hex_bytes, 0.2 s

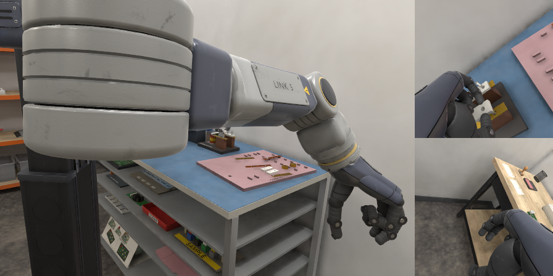R 253 253 412, 1 100 0, 100 -1 -3, 49, tips 15 14 125, 24 79 126, 6 78 125, -10 40 66, -21 40 60. L 89 326 1383, 2 100 0, -77 1 -64, 7, tips 18 -31 106, 18 -62 107, 7 -45 63, -10 -42 56, -22 -42 51. Base. Camera 428, 1 25 97, 100 -4 0

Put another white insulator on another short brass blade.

8008008008008008007CE80080080080080080080080080080080080080080080081080580B800800800FFF800800800800800800800800800800800800800800800800800800
